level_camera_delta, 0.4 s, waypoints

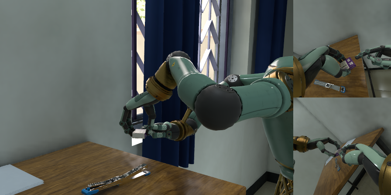R 42 229 786, 1 -8 -100, -100 -1 -1, 0, tips 28 65 79, 24 92 102, 4 33 54. L -18 208 742, 3 98 19, 99 -1 -15, 25, tips 13 -18 104, 20 -56 105, 5 -56 105. Camera 291, 0 16 99, 100 0 0

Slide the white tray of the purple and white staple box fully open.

R497501480499500500500t500501500i500499500m500500500 L500500500500500500485t501487497i499507498m500506498
